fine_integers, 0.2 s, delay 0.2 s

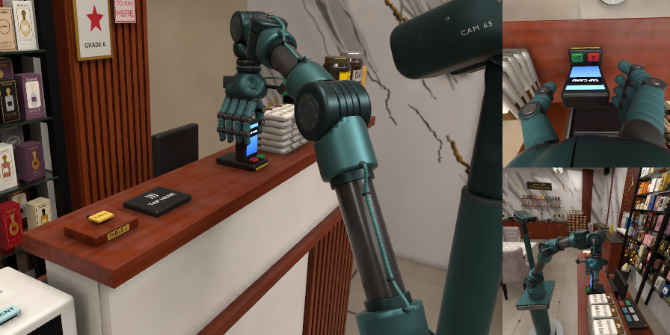R 512 -312 90, 0 0 -100, 0 100 0, 98, tips 0 -60 145, 35 55 147, 12 55 147, -12 56 147, -35 56 147. Camera -76 679 386, 47 -82 -32, -86 -51 3
51196,-31206,9017,-10,-31415,-3,9761,0,-6040,14487,3454,5485,14664,1151,5470,14664,-1151,5613,14682,-3454,5597,14692

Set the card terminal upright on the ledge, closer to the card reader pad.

51361,-31204,8781,-1,-31434,-3,9016,0,-5673,14489,3454,5283,14670,1151,5268,14670,-1151,5268,14682,-3455,5342,14588
